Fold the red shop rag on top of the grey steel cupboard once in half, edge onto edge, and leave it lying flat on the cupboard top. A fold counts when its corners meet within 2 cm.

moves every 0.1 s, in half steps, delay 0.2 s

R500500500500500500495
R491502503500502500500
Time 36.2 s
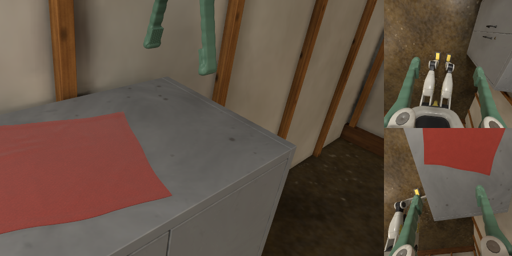C530 R501546392500600500431500572124e537445451 L591532302500600500431500572124e654429265

R474506510500506500486
R461520516500510500500
R452536520500512500486
R447552519500514500500
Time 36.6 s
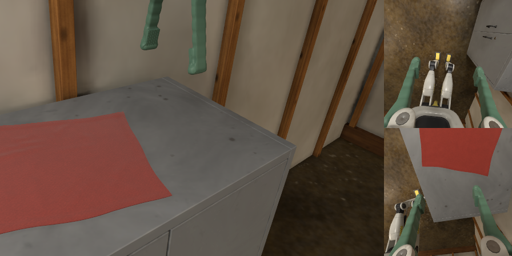C530 R496548394500600500434500575109e536446450 L592532302500600500431500572124e654429265

R447566519501518502483
R453578517501518502500
R462584514501518502490
R470588511499520503500
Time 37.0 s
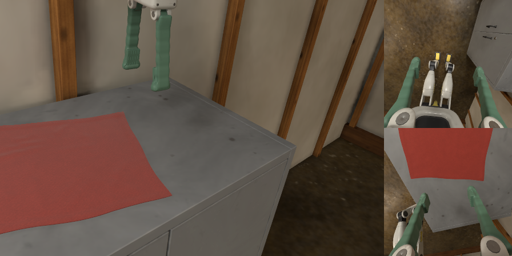C530 R485562398501600500444500583085e530453447 L591532302500600500431500572124e654429265

R476588509499518503500
R483582506499514503500
R491572503499510503500
R496556501
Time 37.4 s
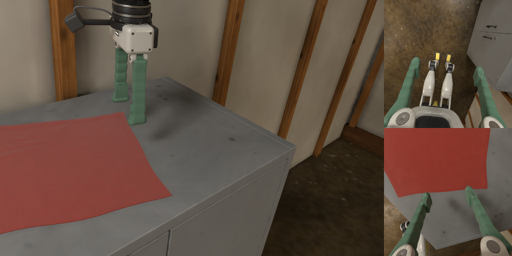C530 R479582400500600500455500589080e524463443 L591532302500600500431500572124e654429265

R500538500
R500522500
hold
hold
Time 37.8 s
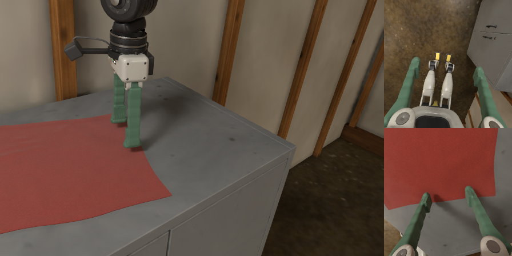C530 R479591400500600500457500590080e522468442 L591532302500600500431500572124e654429265

hold
R500502500
R500506500
R500510500
R500510500
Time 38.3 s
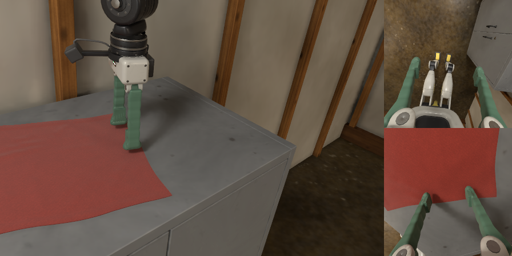C530 R479591400500600500457500590080e522469442 L591532302500600500431500572124e654429265

R500510500
R500510500
R500510500
R500510500
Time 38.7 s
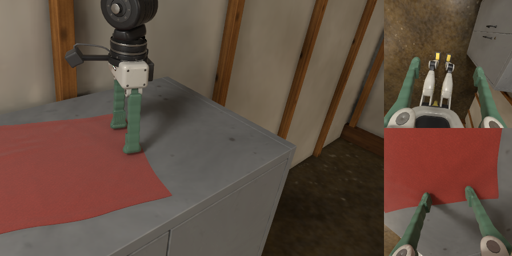C530 R479594400500600500457500590080e521470441 L591532302500600500431500572124e654429265

R500500500
hold
hold
hold
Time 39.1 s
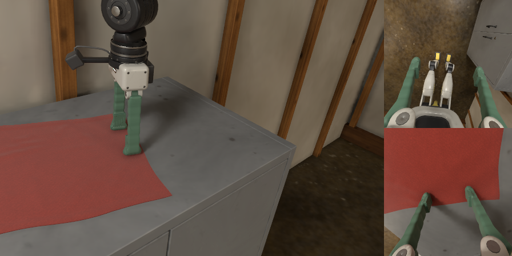C530 R479594400500600500457500590080e521470441 L592532302500600500431500572124e654429265

hold
hold
R512502510
R527502522
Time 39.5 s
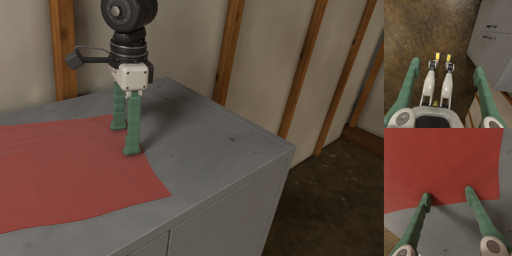C530 R479594400500600500457500590080e521470441 L592532302500600500431500572124e654429265

R540502534
R549502541
R555502546
R556502547
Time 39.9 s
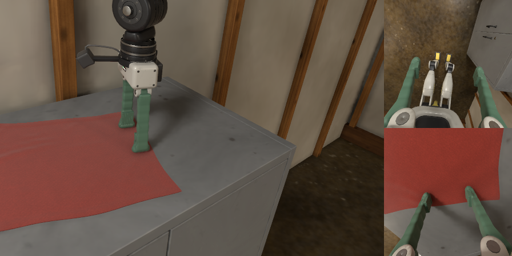C530 R484594404499600500457500590080e524470448 L591532301500600500431500572124e654429265

R546502538e530532564
R534502528e524534547
R528502524e520532537
R528502524e521520533
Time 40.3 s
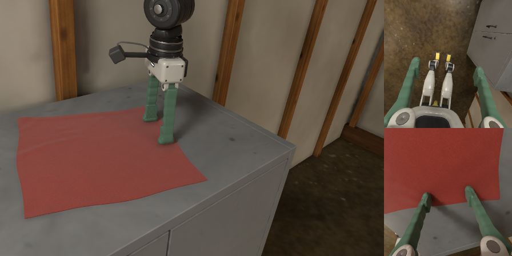C530 R496594414499600499457500590080e532478467 L592532302500600500431500572124e654429265

R528502524e516498520
R531502527e514474510
R533502526e515460505
R534502528e517458505
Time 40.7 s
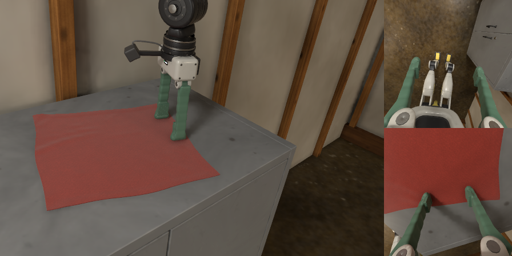C530 R501594418499600500457500590080e536480472 L592532302500600500431500572124e654429265

R532502529
R525494523
R510480511
R501464502
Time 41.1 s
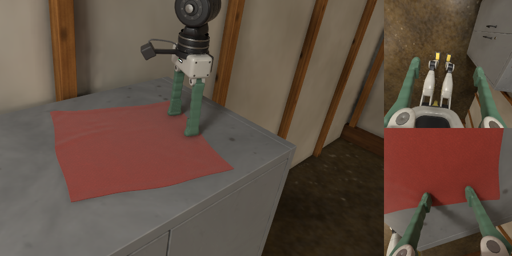C530 R509594425499600500457500590080e540469474 L592532302500600500431500572124e654429265

R499450498
R500458500
R500480500
hold
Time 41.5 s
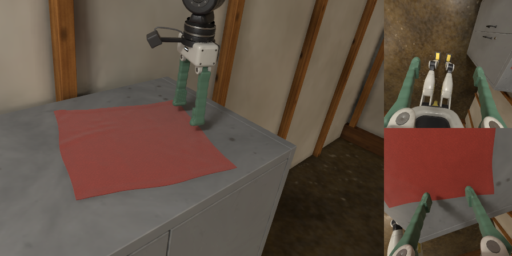C530 R510586425499600500457500590080e543461473 L591532302500600500431500572124e654429265

hold
hold
hold
R494500519500500500497
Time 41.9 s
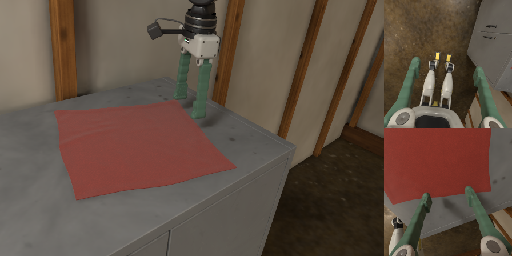C530 R510584425500600500457500590080e543461473 L591532302500600500431500572124e654429265

R486502543499500498492
R477506564499502498500
R472510579500502500491
R472516579
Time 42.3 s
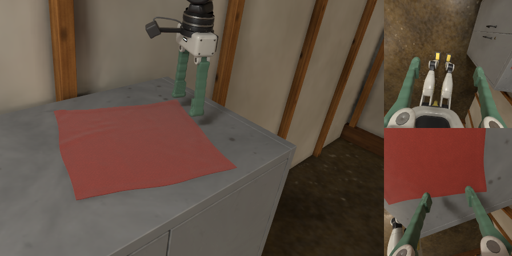C530 R508585430500600500457500590079e545459474 L592532301500600500431500572124e654429265

R477520570
R483522551
R490522529
R495516515
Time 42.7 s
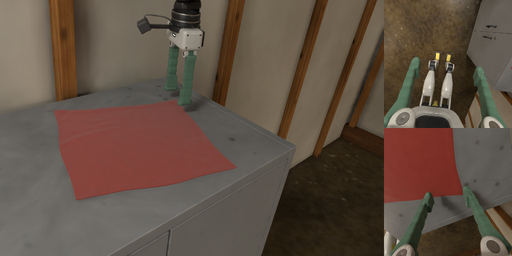C530 R502589448501600499458501591070e548459476 L591532302500600500431500572124e654429265

hold
hold
hold
hold
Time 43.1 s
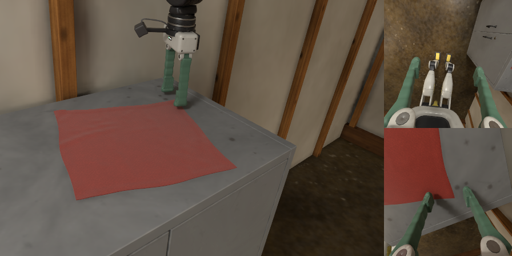C530 R501591451500600499458501591070e547460476 L591532302500600500431500572124e654429265

R500500500502500499460
R501504497502502499460
R501506497500502500460
R501506497500500500460
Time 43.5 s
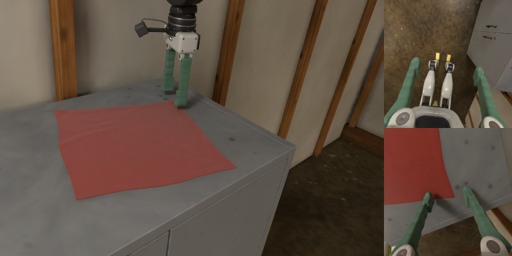C530 R501591451500600500458500591068e547460476 L591532302500600500431500572124e654429265

R499506498500500500470
R499506498
R499508498
R500510500
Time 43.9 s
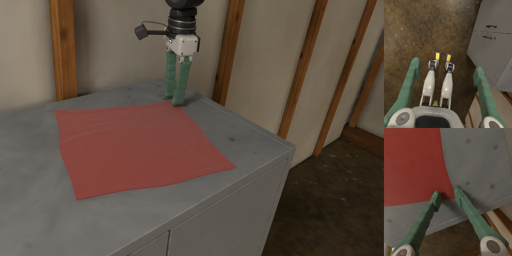C530 R501593450501600500458500591030e546461476 L591532302500600500431500572124e654429265

R500510500
R500510500
R500512500
R500500500
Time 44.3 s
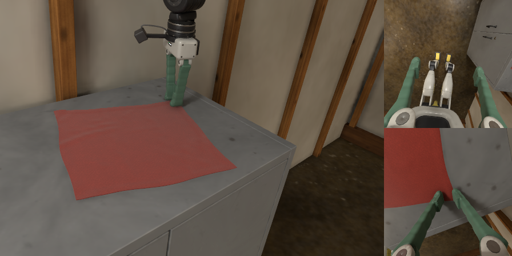C530 R501595450501600500458500591021e546463476 L591532302500600500431500572124e654429265

hold
hold
hold
hold
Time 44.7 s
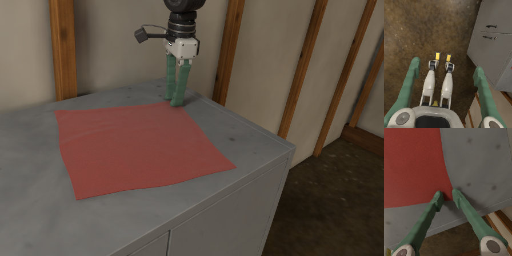C530 R501595450501600500458500591021e546463476 L591532302500600500431500572124e654429265

hold
R500502500
R500504500501500502490
R503506497
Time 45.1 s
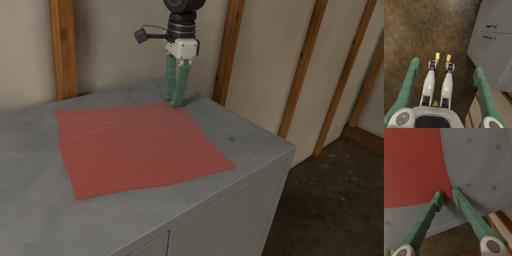C530 R501595450500600500458500591021e546463476 L591532302500600500431500572124e654429265

R504506492500500500490
R505508490499500498490
R504506492500500500495
R502506495
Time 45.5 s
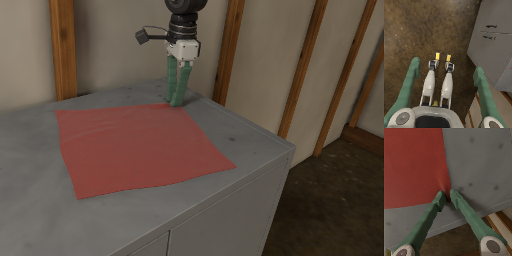C530 R502595449500600500458500591009e546463477 L592532302500600500431500572124e654429265

R502504499500500500495
hold
R500504500
hold
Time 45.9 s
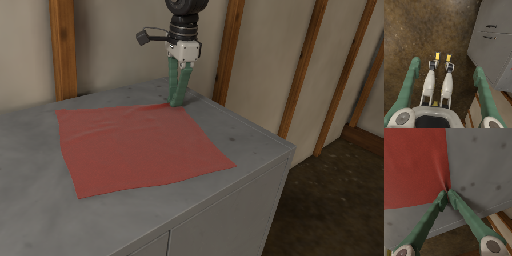C530 R502595448500600500458500591002e546463477 L592532302500600500431500572124e654429265

hold
R499484498
R500462494
R500440483
